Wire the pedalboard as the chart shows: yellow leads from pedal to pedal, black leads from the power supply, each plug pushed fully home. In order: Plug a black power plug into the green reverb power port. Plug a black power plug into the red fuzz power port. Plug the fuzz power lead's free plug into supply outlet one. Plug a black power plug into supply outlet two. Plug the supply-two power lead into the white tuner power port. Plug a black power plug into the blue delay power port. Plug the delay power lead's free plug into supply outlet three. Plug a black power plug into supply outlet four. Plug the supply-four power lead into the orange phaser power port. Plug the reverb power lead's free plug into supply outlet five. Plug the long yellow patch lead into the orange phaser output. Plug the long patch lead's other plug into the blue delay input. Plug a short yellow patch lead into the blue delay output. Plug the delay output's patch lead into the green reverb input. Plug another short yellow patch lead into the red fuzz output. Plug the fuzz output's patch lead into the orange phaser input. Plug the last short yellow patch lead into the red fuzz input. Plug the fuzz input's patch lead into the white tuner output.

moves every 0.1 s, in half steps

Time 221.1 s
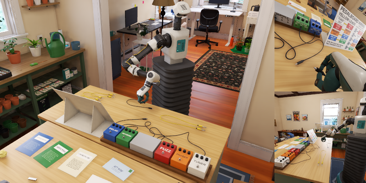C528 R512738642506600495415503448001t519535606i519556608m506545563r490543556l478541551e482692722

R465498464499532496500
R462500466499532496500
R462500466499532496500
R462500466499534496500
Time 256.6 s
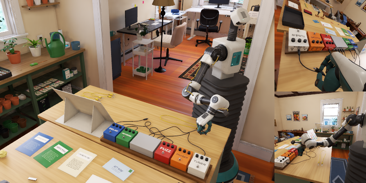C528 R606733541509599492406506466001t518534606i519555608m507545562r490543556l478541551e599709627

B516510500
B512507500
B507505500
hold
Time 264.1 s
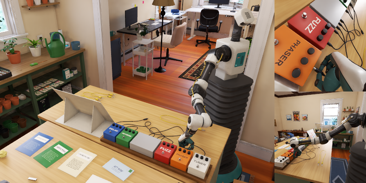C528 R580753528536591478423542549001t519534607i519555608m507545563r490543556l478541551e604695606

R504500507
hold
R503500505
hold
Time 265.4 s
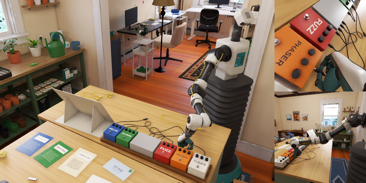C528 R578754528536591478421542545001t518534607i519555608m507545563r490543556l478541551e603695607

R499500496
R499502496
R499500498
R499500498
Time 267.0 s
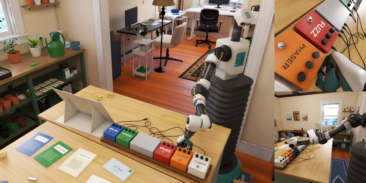C528 R577754525536591478421542545000t517535606i519556609m507545563r490543556l478541551e608693601

R500500494
R498500491
R498500491
R500500494
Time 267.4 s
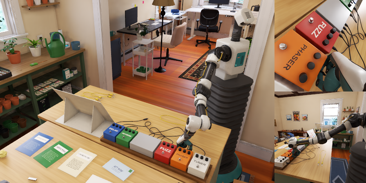C528 R576754524536591478421542545000t516535606i519556609m507545563r490543556l478541551e609691599

hold
hold
hold
R501500496
R502500494
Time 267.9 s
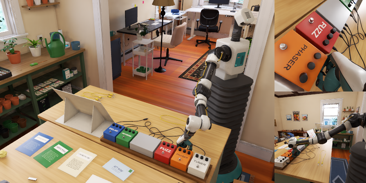C528 R576754524536591478421542545000t516535606i519556609m507545563r490543556l478541551e610691599

Rt504511495i502488492
hold
R502500494
hold
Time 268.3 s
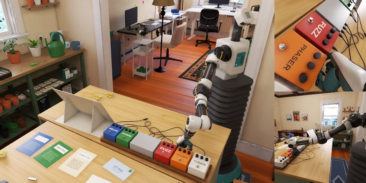C528 R576754524536591478422542546000t517535606i523555608m507545563r490543556l478541551e610691599

hold
R502498494t504509496
R501498496t504507497i498491494l500501499
R502498499t503506498i497493496
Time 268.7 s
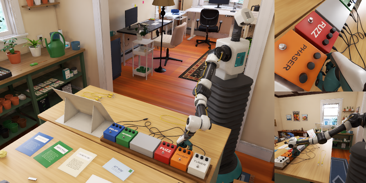C528 R576754524536591478422542545000t517535606i521555608m507545563r490543556l478542551e610691599

R502498501t503504499i498494497
R503500505t502504499i500495498l500500501
Rt502504499i501496498m500500501r500500501l501499501
R504500507t501503499i500497498m500500502r500499502l501499502
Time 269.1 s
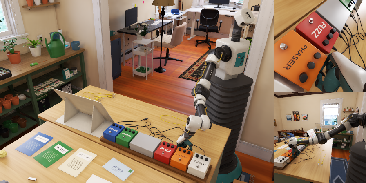C528 R576754524536591478421542545001t518534607i519555608m507545563r490543556l478542551e608692600

R506502508m500499503r500499502l501499502
R506502508m500499503r500499502l500499502
R506502508m500500503r500499502l500499502
Rr500499502l500499502
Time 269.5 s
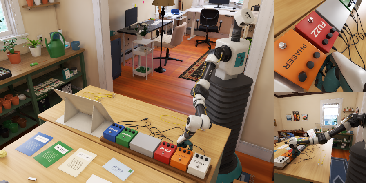C528 R577754524536591478421542544001t519534607i519556608m507544567r490542559l478540554e607693602

R506500508t499503499i500497499m500500502r500499502
Rl501500501
Rr500500501l501500501
Rm500500501
R503502505r500500501l500500501
hold
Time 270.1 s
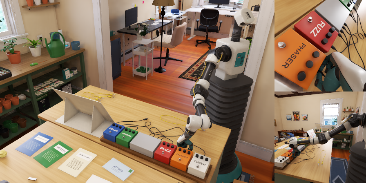C528 R577754525536591478421542545001t519534607i518556609m507544569r490541562l479540556e607693603

Rt499501499i500498499
Rt501500500i500499500r500500499
Rt500498500i500502500l500500499
Rt500495500i499505500
Rt499491501i499511499m500500501r500500501l500500501
Rt499493501m500500502r500500502
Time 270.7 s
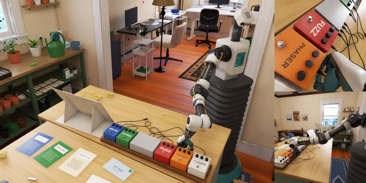C528 R577754525536591478421542545009t519529607i518561608m507544570r490541561l478540555e607693603

Rt499499499i500505499m500499503l501499503
Rt499502499i500501500m499500503r500500502
R501496504t499503499m499500503r500500502l500500502
R502490509500498500500r500500502
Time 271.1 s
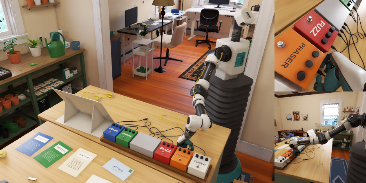C528 R577754525536591478421542545012t517528606i518566608m506543573r490541564l479539559e606693603

R502480513501496502500m500500501r500500502l500500501
R504468520503492505500
R512460522503486509500
R520458523506480514500
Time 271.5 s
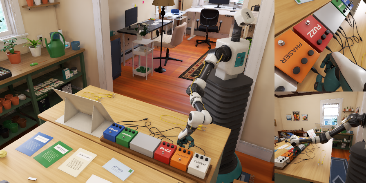C528 R578747529533593482416538540011t517528606i518566608m506543574r490541566l479539559e601694608

R532462520507474517500
R537468515507472517500
R540474514507468517500
R538480512506466514500
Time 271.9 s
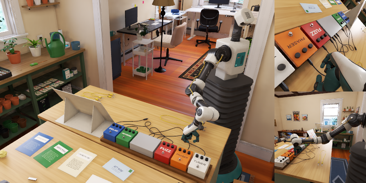C528 R584742532525596491407527526011t517528606i518566608m506543574r490541566l479539559e600697611

R536486511503464511500
R534492510500464508500
R532498512498462506500
R532502512496462505500
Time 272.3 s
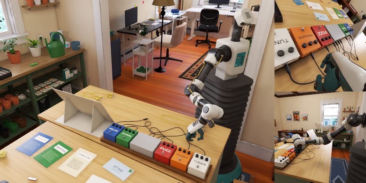C528 R591740534520598498402520499011t517528606i518566608m506543574r490541566l479539559e599700616

R530504511497460503500
R530504511497462503500
R531504509497462503500
R533504510495462503500
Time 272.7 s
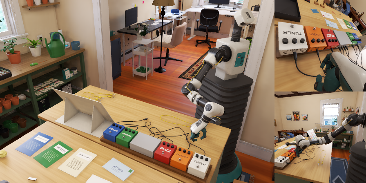C528 R597740536517598501405517473011t517528606i518566608m506543574r490541566l479539559e595701621

R533504510496460501500
R532504512496460501500
R530504511497460503500
R530504511497462503500
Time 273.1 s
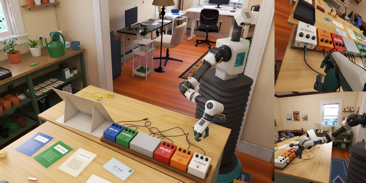C528 R602741539515599503416514448011t517528606i518566608m506543574r490541566l479539559e590699627

R533504510497462503500
R533504510496462501500
R533504510496460501500
R533504510496460501500
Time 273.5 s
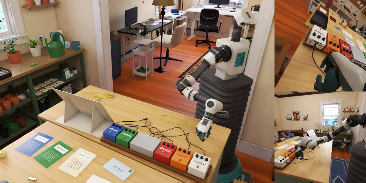C528 R608742541513599504432512427011t517528606i518566608m506543574r490541566l479539559e585697631

R533504510497462503500
R533504508497462503500
R533504508497460503500
R533504510495460503500
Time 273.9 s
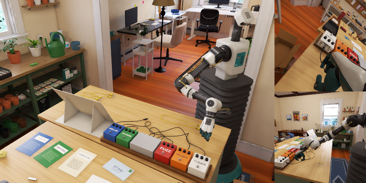C528 R614742543509599505454509412011t517528606i518566608m506543574r490541566l479539559e582694634

R533504510495460503500
R533506510496462501500
R533506510498462501500
R533506510497460503500
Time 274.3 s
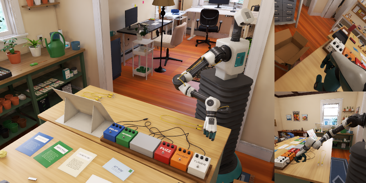C528 R619743545506600505479506402011t517528606i518566608m506543574r490541566l479539559e579690635

R534506510497460503500
R533506508495462503500
R535506508496462501500
R535506508496460501500
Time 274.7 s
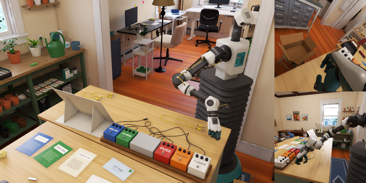C528 R625743547504600503505503400011t517528606i518566608m506543574r490541566l479539559e577688637

R533506510497460503500
R531504509497462503500
R531504507497464503500
R529504507498466501500
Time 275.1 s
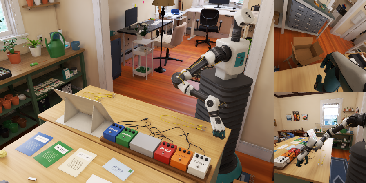C528 R630744548501600501531501405011t517528606i518566608m506543574r490541566l479539559e576687637

R525506506498472501500
R517504505498482501500
R512504502498490499500
R506502500500496500500
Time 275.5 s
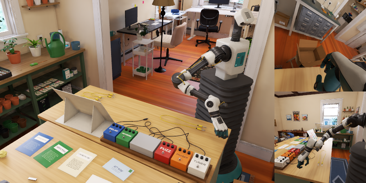C528 R633744549500600500542500409011t517528606i518566608m506543574r490541566l479539559e576687637

hold
hold
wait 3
R505506497
hold
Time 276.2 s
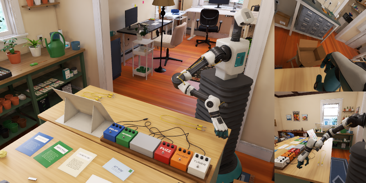C528 R633744549500600500542500409011t517528606i518566608m506543574r490541566l479539559e577688637

hold
hold
hold
B499499500
B496497500
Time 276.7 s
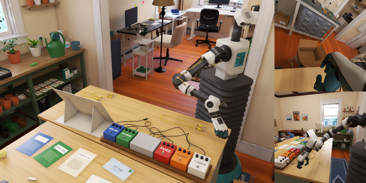C528 R633744549500600500542500409011t517528606i518566608m506543574r490541566l479539559e577689637

B492495500
B489493500
B486491500
B483488500
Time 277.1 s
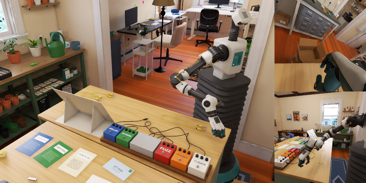C528 R628744552500600500542500409011t517528606i518566608m506543574r490541566l479539559e573689639

B479486500
B476485500
B474483500
B472481500
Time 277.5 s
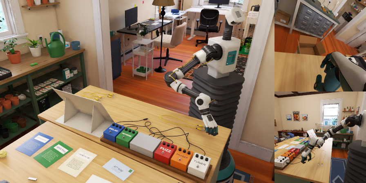C528 R618744558500600500542500409011t517528606i518566608m506543574r490541566l479539559e564689645

B469479500
B467478500
B464477500
B463476500
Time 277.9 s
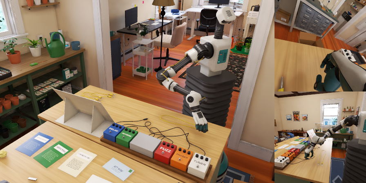C528 R604744567500600500542500409011t517528606i518566608m506543574r490541566l479539559e550689653

B461474500
B460473500
B458473500
B458472500
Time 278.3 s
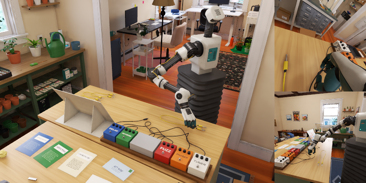C528 R587744577500600500542500409011t517528606i518566608m506543574r490541566l479539559e533689663

B457471500
B457472499
B456471500
B456471500
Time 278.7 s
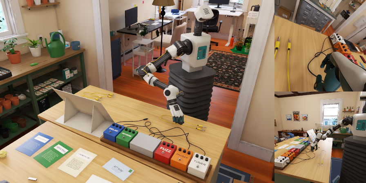C528 R569744588500600500542500409011t517528606i518566608m506543574r490541566l479539559e515689675

B457472500
B457472500
B458472500
B460473500
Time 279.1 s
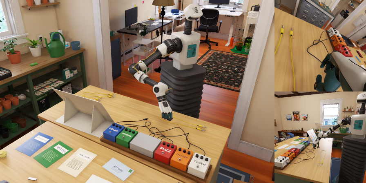C528 R553744598500600500542500409011t517528606i518566608m506543574r490541566l479539559e497689686

B461474500
B462475500
B464476500
B466478500
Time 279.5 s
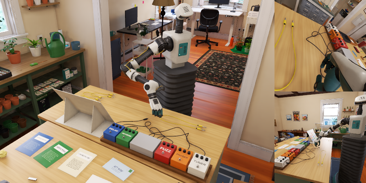C528 R535744609500600500542500409011t517528606i518566608m506543574r490541566l479539559e481689695

B468480500
B470481500
B473482500
B476484500
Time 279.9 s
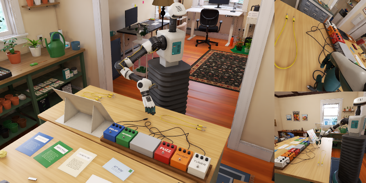C528 R523744616500600500542500409011t517528606i518566608m506543574r490541566l479539559e469689703

B479486500
B482488500
B485489500
B488492500
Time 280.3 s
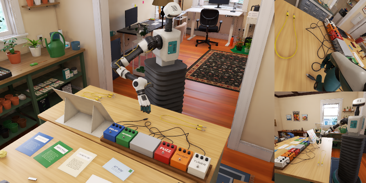C528 R516744620500600500542500409011t517528606i518566608m506543574r490541566l479539559e461689708

B491494500
B494497500
hold
hold
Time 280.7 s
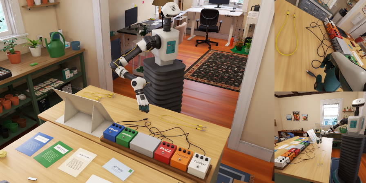C528 R514744622500600500542500409011t517528606i518566608m506543574r490541566l479539559e458689710

hold
hold
hold
hold
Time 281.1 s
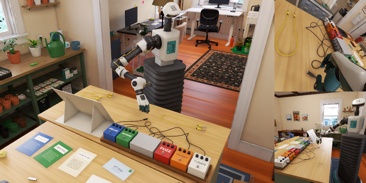C528 R514744622500600500542500409011t517528606i518566608m506543574r490541566l479539559e458689709

hold
hold
hold
R506506500t500501499i500498499
R506510500t500503499i500496499m500500497r500500498l500501498
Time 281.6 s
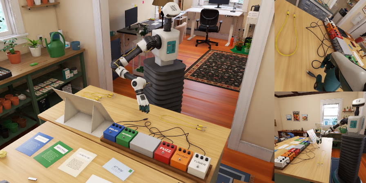C528 R514745622500600500542500409010t517529606i518565608m506543574r490541566l479539559e458689710

R508518500t500501500i500499500m500501500r500499500l501500500
R512526502t500503499i500497499m500500499r500500498l500500499
R516534503500502500500t500499501i500501501m500500502r500500501l500500501
R518538503r500500501l500500501
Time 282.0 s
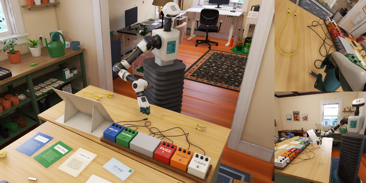C528 R516750622500600500541500409008t517531606i518564608m506543573r490540565l479539559e464698712

R520538504
R518538503
R518538503
R514538502
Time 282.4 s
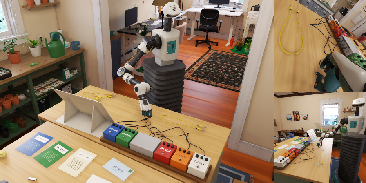C528 R519756623500600500541500409010t517530607i518565608m506543574r490540566l479539560e473708716

R510536501
R506534502
R504524501
R502516501
